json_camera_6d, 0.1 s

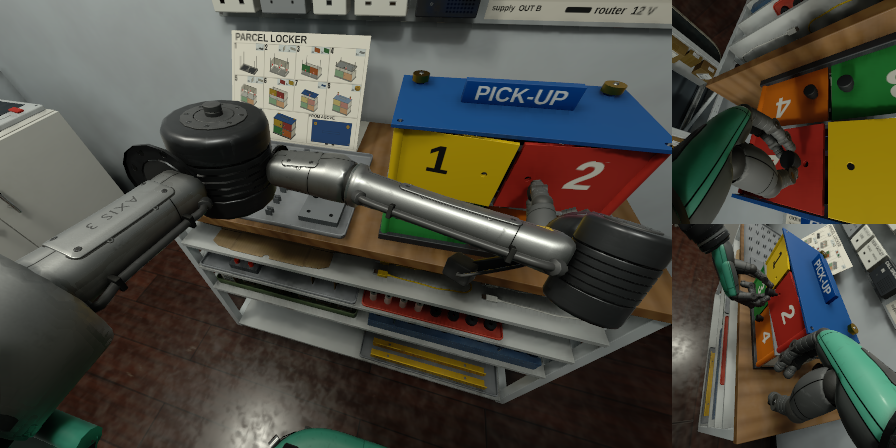R 496 -19 258, 3 67 74, -70 -51 49, 25, tips 15 27 125, 24 67 126, 6 67 125, -10 41 66, -21 39 60. L 282 -36 388, 26 -72 64, -52 -66 -54, 15, tips 14 -30 124, 24 -60 125, 6 -60 125, -10 -43 56, -22 -42 51. Base. Head 15 40. Camera 480, -4 -67 -74
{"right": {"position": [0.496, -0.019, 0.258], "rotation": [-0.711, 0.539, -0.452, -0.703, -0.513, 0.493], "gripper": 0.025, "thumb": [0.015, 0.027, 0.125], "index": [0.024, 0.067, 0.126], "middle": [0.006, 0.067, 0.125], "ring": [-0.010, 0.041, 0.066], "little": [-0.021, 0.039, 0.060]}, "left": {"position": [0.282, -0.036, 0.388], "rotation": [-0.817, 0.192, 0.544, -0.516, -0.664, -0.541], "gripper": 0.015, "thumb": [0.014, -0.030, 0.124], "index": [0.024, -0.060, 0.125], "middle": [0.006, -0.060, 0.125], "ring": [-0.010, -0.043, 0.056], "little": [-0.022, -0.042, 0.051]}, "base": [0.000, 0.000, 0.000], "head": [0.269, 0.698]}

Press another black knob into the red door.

{"right": {"position": [0.496, -0.019, 0.258], "rotation": [-0.711, 0.539, -0.452, -0.703, -0.513, 0.493], "gripper": 0.025, "thumb": [0.015, 0.028, 0.124], "index": [0.024, 0.067, 0.126], "middle": [0.006, 0.067, 0.126], "ring": [-0.010, 0.041, 0.066], "little": [-0.021, 0.039, 0.060]}, "left": {"position": [0.281, -0.036, 0.389], "rotation": [-0.818, 0.197, 0.540, -0.517, -0.662, -0.543], "gripper": 0.000, "thumb": [0.016, -0.049, 0.118], "index": [0.022, -0.053, 0.123], "middle": [0.006, -0.050, 0.120], "ring": [-0.010, -0.043, 0.056], "little": [-0.021, -0.042, 0.051]}, "base": [0.000, 0.000, 0.000], "head": [0.268, 0.698]}
